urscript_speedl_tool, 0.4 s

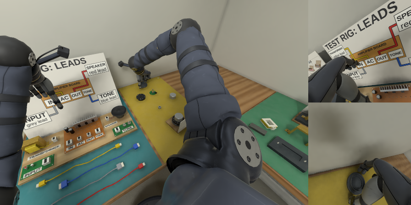R -81 460 690, 0 100 0, 31 0 95, 70, tips 15 4 125, 24 89 126, 6 89 125, -10 40 66, -21 39 59. L -380 291 329, 0 100 0, 78 0 -62, 96, tips 15 12 123, 21 -106 124, 4 -106 125, -13 -107 122, -28 -104 102. Camera 480, 0 68 73, 100 0 0

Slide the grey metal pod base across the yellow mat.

speedl(in_tool([0.001, 0.000, 0.007, 0.00, 0.00, 0.00]), a=5) # right
rq_move(70) # right
set_thumb([0.000, 0.000, 0.000]) # right
set_index([0.000, 0.000, 0.000]) # right
set_middle([0.000, 0.000, 0.000]) # right
set_ring([0.000, 0.000, 0.000]) # right
set_little([0.000, 0.000, 0.000]) # right
speedl(in_tool([0.000, 0.000, 0.000, 0.00, 0.00, 0.00]), a=5) # left
rq_move(0) # left
set_thumb([0.000, 0.000, 0.000]) # left
set_index([0.000, 0.000, 0.000]) # left
set_middle([0.000, 0.000, 0.000]) # left
set_ring([0.000, 0.000, 0.000]) # left
set_little([0.000, 0.000, 0.000]) # left
